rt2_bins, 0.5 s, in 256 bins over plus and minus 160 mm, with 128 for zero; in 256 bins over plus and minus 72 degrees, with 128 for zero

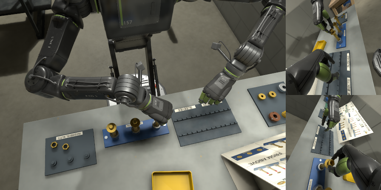R 461 -7 149, 0 -1 -100, 38 93 -1, 10, tips 16 29 124, 15 63 126, 6 45 64, -10 42 58, -22 41 52. L 419 204 123, 0 0 -100, -50 87 0, 19, tips 15 -23 124, 15 -71 125, 6 -43 74, -10 -40 65, -21 -39 60. Base. Camera 693 -129 786, -46 12 -88, 23 97 1

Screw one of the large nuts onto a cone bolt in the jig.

0 128 127 130 128 128 38 255 128 128 128 128 128 128 128 128 128 128 128 128 128 128 128 128 128 128 128 128 128 205 128 128 128 128 128 128 128 128 128 128 128 128 128 128 128 128 128 128
